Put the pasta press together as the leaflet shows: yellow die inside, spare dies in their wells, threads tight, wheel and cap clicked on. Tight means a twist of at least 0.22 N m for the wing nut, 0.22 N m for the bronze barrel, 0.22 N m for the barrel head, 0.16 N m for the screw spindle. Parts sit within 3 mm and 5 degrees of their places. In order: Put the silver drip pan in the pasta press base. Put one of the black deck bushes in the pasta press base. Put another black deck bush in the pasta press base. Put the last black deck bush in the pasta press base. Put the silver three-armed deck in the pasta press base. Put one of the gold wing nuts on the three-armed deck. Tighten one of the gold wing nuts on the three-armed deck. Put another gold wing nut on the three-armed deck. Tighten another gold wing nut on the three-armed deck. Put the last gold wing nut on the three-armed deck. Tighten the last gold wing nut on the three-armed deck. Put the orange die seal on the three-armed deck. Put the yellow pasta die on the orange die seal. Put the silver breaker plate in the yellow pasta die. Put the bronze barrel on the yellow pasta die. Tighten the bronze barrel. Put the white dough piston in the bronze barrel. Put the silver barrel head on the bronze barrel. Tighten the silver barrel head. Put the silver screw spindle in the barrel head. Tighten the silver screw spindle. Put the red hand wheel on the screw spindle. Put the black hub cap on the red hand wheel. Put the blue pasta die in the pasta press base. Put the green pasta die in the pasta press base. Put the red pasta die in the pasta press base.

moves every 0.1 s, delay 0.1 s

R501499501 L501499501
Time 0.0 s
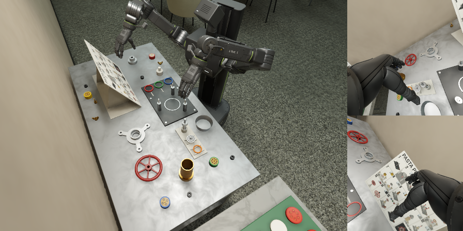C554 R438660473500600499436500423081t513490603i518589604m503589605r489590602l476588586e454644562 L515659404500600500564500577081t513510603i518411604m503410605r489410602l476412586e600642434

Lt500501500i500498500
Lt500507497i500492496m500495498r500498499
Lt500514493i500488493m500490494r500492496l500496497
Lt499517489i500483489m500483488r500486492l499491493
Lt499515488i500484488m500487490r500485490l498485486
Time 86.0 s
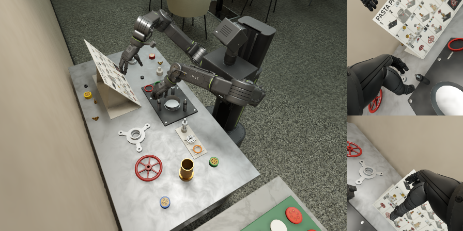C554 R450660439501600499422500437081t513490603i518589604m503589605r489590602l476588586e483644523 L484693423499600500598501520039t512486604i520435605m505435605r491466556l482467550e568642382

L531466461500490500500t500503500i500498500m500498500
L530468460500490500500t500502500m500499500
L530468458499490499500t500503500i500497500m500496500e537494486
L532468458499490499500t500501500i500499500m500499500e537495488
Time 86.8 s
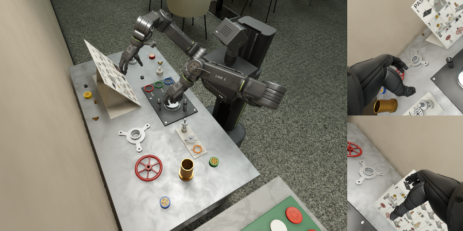C554 R450660439500600499422500437081t513490603i518589604m503589605r489590602l476588586e483644523 L501674399499600500592501539048t512491604i520430605m505430605r491466556l482467550e590638375

L524478470500493499500t500506500i500494500m500495500e524496499
L519483477500494499500
L512488485
hold
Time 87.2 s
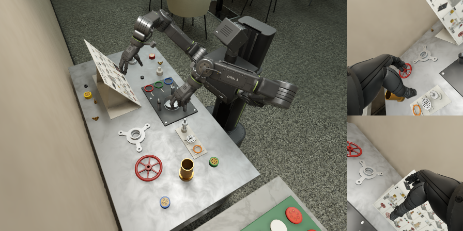C554 R450660439500600499422500437081t513490603i518589604m503589605r489590602l476588586e483644523 L509667389500600500588500547059t512497604i520424605m505425605r491466556l482467550e600636374

L503497497499499500500
hold
hold
hold
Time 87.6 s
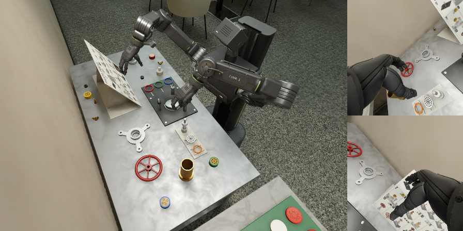C554 R450660439500600499422500437081t513490603i518589604m503589605r489590602l476588586e483644523 L509666388500600500588500547060t512497604i520424605m505425605r491466556l482467550e600636374

hold
hold
L501500501
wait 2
R501498500 L501499501
R501493500e500495499 L501494501e499494501
R501485500e500486499 L501485501e499486500
R501475501e500477499 L501475501e499477500
R501468501e500471498 L501467501e498472500
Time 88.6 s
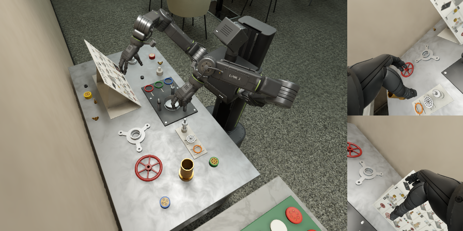C554 R450658439500600499422500437081t513490603i518589604m503589605r489590602l476588586e483642523 L509665388500600500588500547060t512497604i520424605m505425605r491466556l482467550e600635374

R501464501e501469497 L501464500e498470501
R501466500e500470497 L501466500e499471501
R501469500e500471498 L501470500e499472500
R501472500e499472499 L501473500e499472500
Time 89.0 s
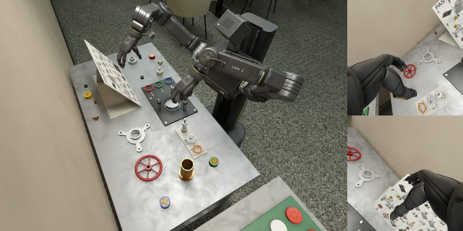C554 R450647439500600499422500437081t513490603i518589604m503589605r489590602l476588586e483631522 L509653388500600500588500547060t512497604i520424605m505425605r491466556l482467550e600624375

R501477501e498474501 L501477500e500473499
Re498481502 Le500480498
hold
hold
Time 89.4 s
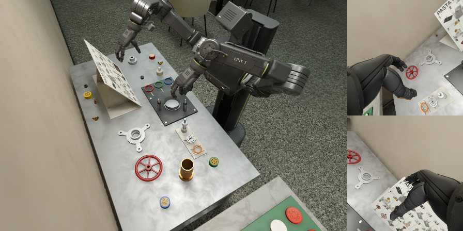C554 R450640439500600499422500437081t513490603i518589604m503589605r489590602l476588586e483625523 L509647388500600500588500547060t512497604i520424605m505425605r491466556l482467550e600617375

R501498500
hold
R502498500
hold
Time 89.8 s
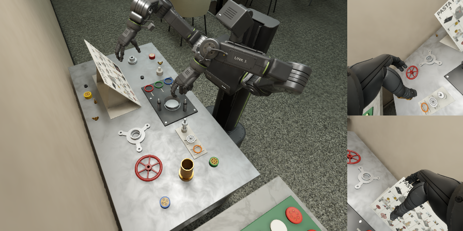C554 R450640439500600499422500437081t513490603i518589604m503589605r489590602l476588586e483624523 L509647388500600500588500547060t512497604i520424605m505425605r491466556l482467550e600616374

B499499501
L501499501 B497495503
B493489506
B489483509
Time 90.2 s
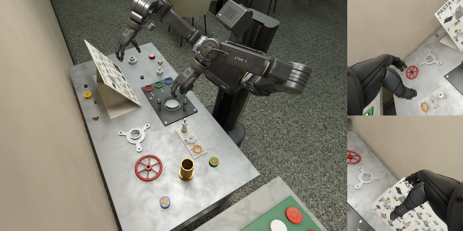C554 R450640439500600500423500437081t513490603i518589604m503589605r489590602l476588586e482624524 L509647388500600500588500548060t512497604i520424605m505425605r491466556l482467550e601616377

B485477513
B482471516
B478465519
B475459522
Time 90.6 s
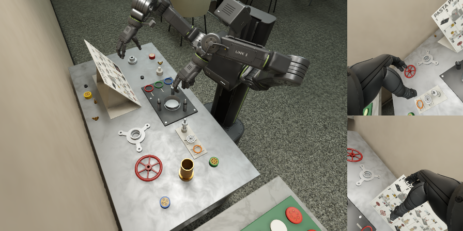C554 R451640445500600500425500434081t513490603i518589604m503589605r489590602l476588586e480624530 L511646396500600500586501551060t512497604i520424605m505425605r491466556l482467550e603616386

B472454525
B470450527
B468446529
B466443531
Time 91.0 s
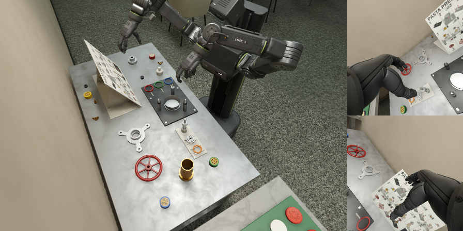C554 R450640459500600500430500429081t513490603i518589604m503589605r489590602l476588586e471624548 L514646415500600500582501557060t512497604i520424605m505425605r491466556l482467550e607616416

B463440533
B462437534
B461435535
B461434536
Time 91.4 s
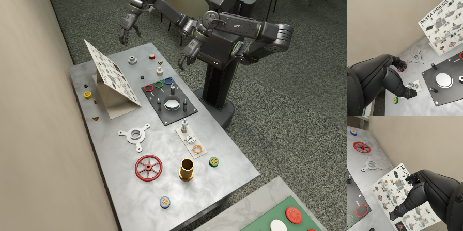C554 R448640475500600500437500422081t513490603i518589604m503589605r489590602l476588586e461624566 L516646437500600500576501565060t512497604i520424605m505425605r491466556l482467550e608616447

B461434536
B461434536
B461436535
B462437535
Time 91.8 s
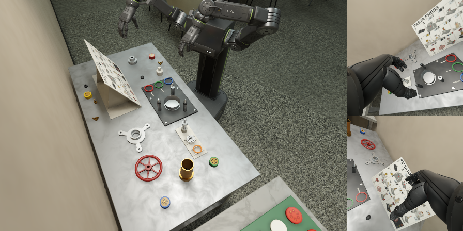C554 R444640489501600500444500417081t513490603i518589604m503589605r489590602l476588586e451624579 L516646458500600500570500571060t512497604i520424605m505425605r491466556l482467550e607616473

B463439533
B465441532
B467445530
B469449528
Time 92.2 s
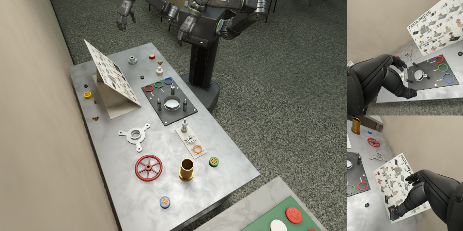C554 R439640505501600500453500412081t513490603i518589604m503589605r489590602l476588586e437624595 L513646481500600499563501578060t512497604i520424605m505425605r491466556l482467550e603616504

B472454525
B475458523
B478463520
B480469517
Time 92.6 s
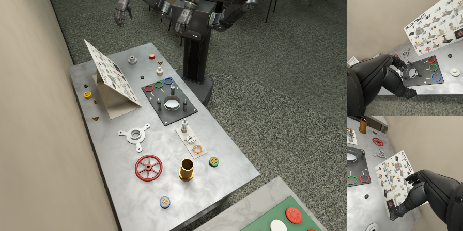C554 R434640517501600500459500409081t513490603i518589604m503589605r489590602l476588586e425624606 L510646498500600499557501582060t512497604i520424605m505425605r491466556l482467550e598616527

B484476514
B488481511
B492487507
hold
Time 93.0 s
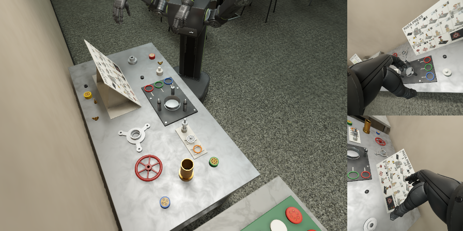C554 R431640523501600500463500407081t513490603i518589604m503589605r489590602l476588586e419624612 L508646508500600499553501585060t512497604i520424605m505425605r491466556l482467550e594616541

B497496504
B493492510
B486485520
B479478529
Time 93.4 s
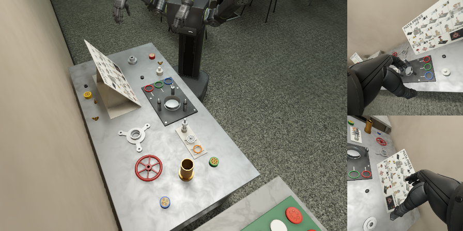C554 R432640523501600500465500406081t513490603i518589604m503589605r489590602l476588586e417624613 L508647509500600500552500586060t512497604i520424605m505425605r491466556l482467550e593616545

B473470537
B468463545
B464458553
B460453559
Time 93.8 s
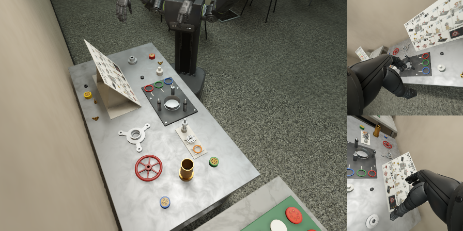C554 R435639528500600500474500403081t513490603i518589604m503589605r489590602l476588586e412624616 L513646522500600499543501590060t512497604i520424605m505425605r491466556l482467550e594616565

B457449563
B454446566
B453445568
B453444569
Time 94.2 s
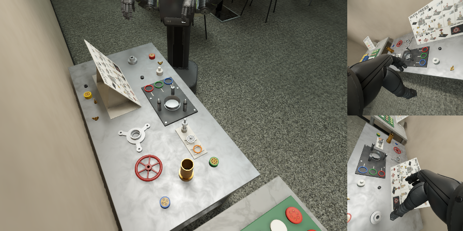C554 R440640536501600500492500400081t513490603i518589604m503589605r489590602l476588586e402624618 L518646544500600499526501596060t512497604i520424605m505425605r491466556l482467550e590616601

B454445568
B456447566
B458450562
B461454557
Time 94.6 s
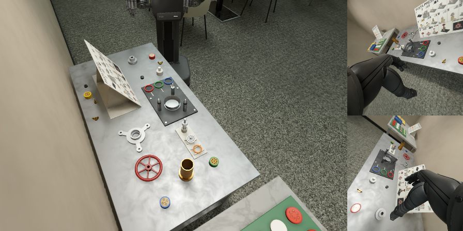C554 R444640546501600500511500401081t513490603i518589604m503589605r489590602l476588586e391624618 L518646569500600499507501600060t512497604i520424605m505425605r491466556l482467550e579616638

B465460550
B470466543
B475472535
B481479526
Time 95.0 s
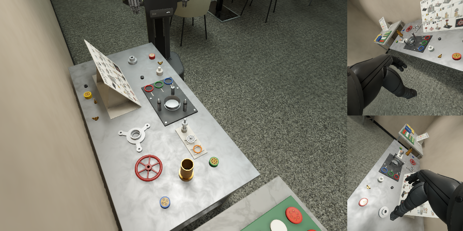C554 R445640554501600500527500404081t513490603i518589604m503589605r489590602l476588586e381624617 L515646589500600499491501600060t512497604i520424605m505425605r491466556l482467550e563616669

B488487517
B495494508
B502493504
B507483507
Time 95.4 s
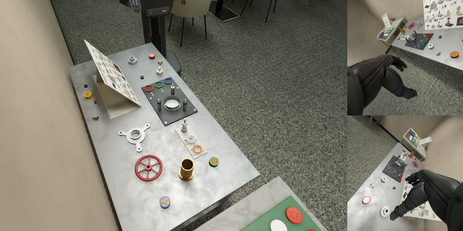C554 R445640557501600500531500405081t513490603i518589604m503589605r489590602l476588586e379624617 L514646594500600499487501599060t512497604i520424605m505425605r491466556l482467550e559616674

B511469514
B515457520
B519447523
B521441526
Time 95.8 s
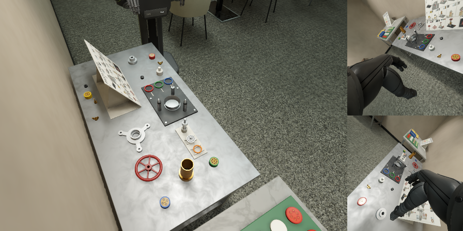C554 R442640549500600500534500406081t513490603i518589604m503589605r489590602l476588586e373624607 L509646589500600499483501599060t512497604i520424605m505425605r491466556l482467550e551616670

B522438528
B523439528
R500499502 B522442527
B519448524
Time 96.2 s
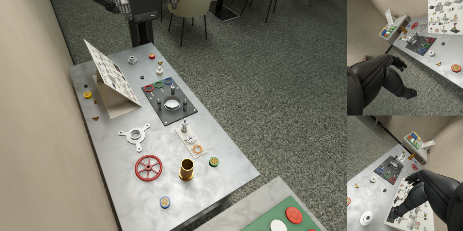C554 R432640531501600500542500409081t513490603i518589604m503589605r489590602l476588586e360624584 L496646576500600500476500597060t512497604i520424605m505425605r491466556l482467550e532616661

B515457519
B511469514
B506482508
hold
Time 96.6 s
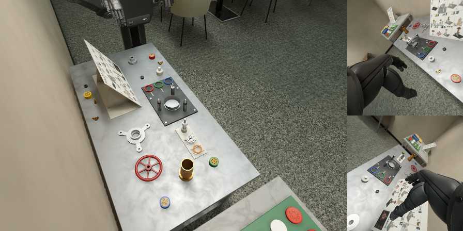C554 R426640518501600501547500412081t513490603i518589604m503589605r489590602l476588586e351624567 L488646566501600500470500595060t512497604i520424605m505425605r491466556l482467550e519616654

hold
hold
hold
hold
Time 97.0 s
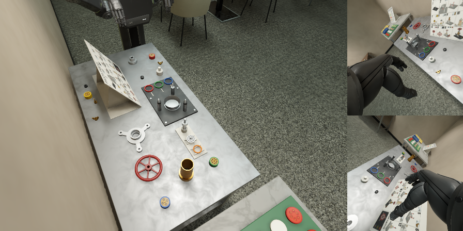C554 R427639518501600500547500412081t513490603i518589604m503589605r489590602l476588586e350624565 L488646566500600499470501595060t512497604i520424605m505425605r491466556l482467550e518616653

hold
Rr500495501l500499500
Ri501500500m501500500r500472498l501485506
R500499502i502500500m502500500r501448478l504459500
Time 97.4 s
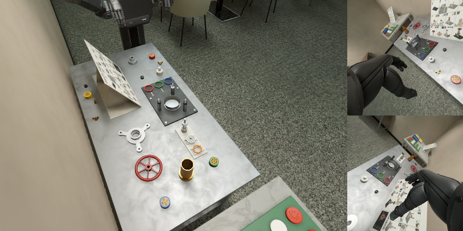C554 R426640517501600500547500412081t513490603i518589604m503589605r489589602l476587586e350624565 L487646566500600500470500595060t512497604i520424605m505425605r491466556l482467550e518616653

Rr502453460l506447479
Rr501474458l504462462
Rr501493476l501485465
Rl501499483
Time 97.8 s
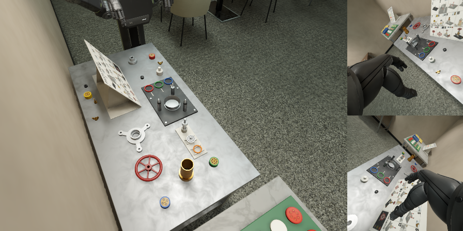C554 R426640517501600500547500412081t513490603i520589604m505589605r491534562l482532562e350624565 L488646566500600500470500595060t512497604i520424605m505425605r491466556l482467550e518616653

Rr500500496l501500495
R501499502l501501497
R504500504502500497500r500500498l500500498
R512502508505499492500r500500499
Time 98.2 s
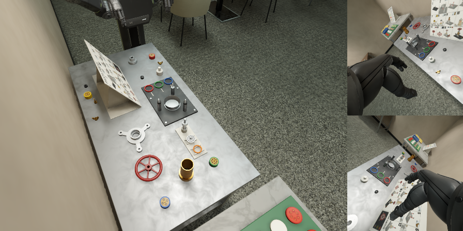C554 R426640517501600500547500412081t513489603i520589604m505589605r491534557l482532551e350624565 L488646566500600500470500595060t512497604i520424605m505425605r491466556l482467550e518616653

R522503514509499484500e498503498
R533503521515499476500e497504498
R542500529521500468500e495505498
R549493536530501460500e494508496
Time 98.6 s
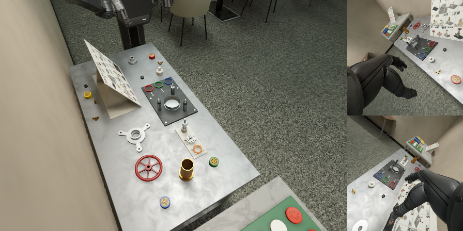C554 R433641521514599508548500412081t513489603i520589604m505589605r492534556l482532550e350624565 L488646566500600500470500595060t512497604i520424605m505425605r491466556l482467550e518616653

R552484542539504453500e492510495
R551472543549508448500e490512494
R546459539560512444500e489514494
R536446527570516442500e488516493
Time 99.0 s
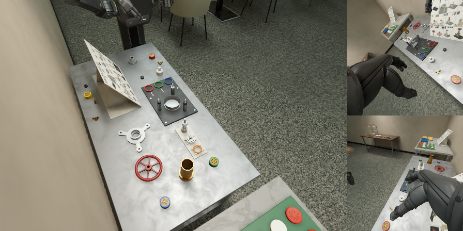C554 R452635535561566543547513413081t513489603i520589604m505589605r492534556l482532550e347628563 L488646566500600500470500595060t512497604i520424605m505425605r491466556l482467550e518616653

R522436508581520440500e488517494
R505430482591524440500e488516495
R486430453599527439500
R465437428603530438500
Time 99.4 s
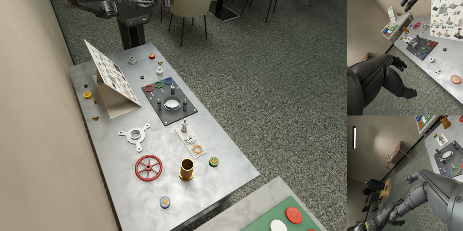C554 R461616539586485549550546426081t513489603i520589604m505589605r492534556l482532550e344631562 L488646566500600500470500595060t512497604i520424605m505425605r491466556l482467550e518616653

R447454412604531437500e491503503
R431479407604533436500e492500505
R420509409604533435500e492500505
R412538419603534433500e491501505
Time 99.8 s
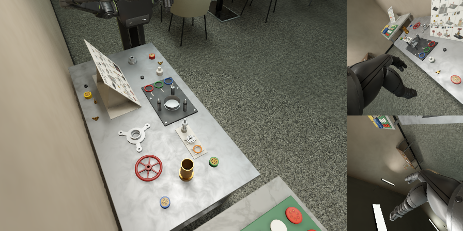C554 R447597512551422463574562473081t513489603i520589604m505589605r492534556l482532550e341632563 L488646566500600500470500595060t512497604i520424605m505425605r491466556l482467550e518616653

R409562435601535430500e489504504
R412577455597538428500e488507503
R422582478591540429500e488508502
R435579499584541434500e489509501
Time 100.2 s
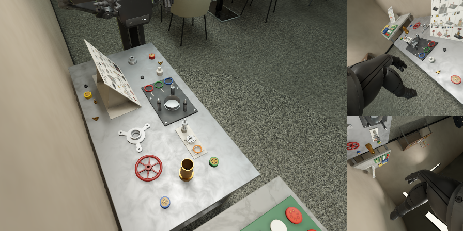C554 R417613487485494401598512485081t513489603i520589604m505589605r492534556l482532550e337634565 L488646566500600500470500595060t512497604i520424605m505425605r491466556l482467550e518616653

R450569515575540442500e490509501
R463556526567538451500e491508501
R473543531558534460500e493507501
R481530532549529469500e495505501
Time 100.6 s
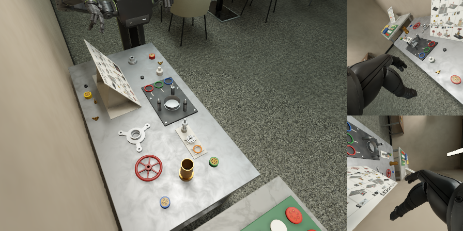C554 R397641491480586453573481434081t513489603i520589604m505589605r492534556l482532550e332638565 L487646566500600500470500595060t512497604i520424605m505425605r491466556l482467550e518616653

R487521528539523477500
R492512522528517485500
R495507515518510491500
hold
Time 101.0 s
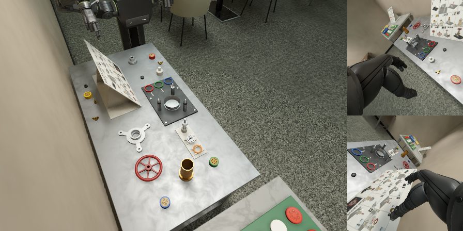C554 R394649500498600494550496414081t513489603i520589604m505589605r492534556l482532550e331639566 L487646566500600500470500595060t512497604i520424605m505425605r491466556l482467550e518616653

hold
hold
hold
hold
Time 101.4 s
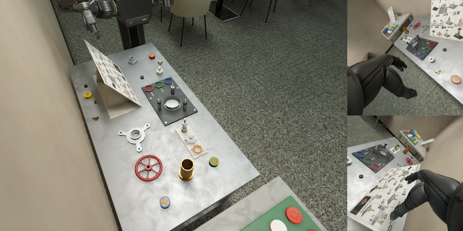C554 R393649501501600500548500412081t513489603i520589604m505589605r492534556l482532550e331639566 L487646566500600500470500595060t512497604i520424605m505425605r491466556l482467550e518616653

hold
hold
R501498503
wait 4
R494500497t500501500i500498501
R486500492t500507502i500494502m500496501r500500499l500501499
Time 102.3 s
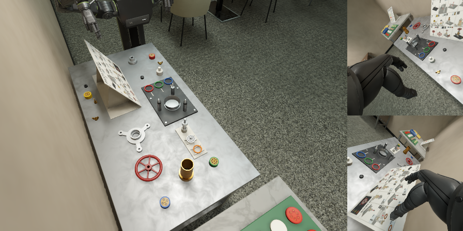C554 R394649502501600500548500412081t513489603i520589604m505589605r492534556l482532550e331639566 L487646566500600500470500595060t512497604i520424605m505425605r491466556l482467550e518616653

R476502486500501500500t500502501i500496501m500498500l500501500
R469503482t500507502e494506502
R463504480t500517502i500494501m500494500r500500499l500500499e493506502
R460504478t500504500i500498500m500496500r500500501l500499500e493506502
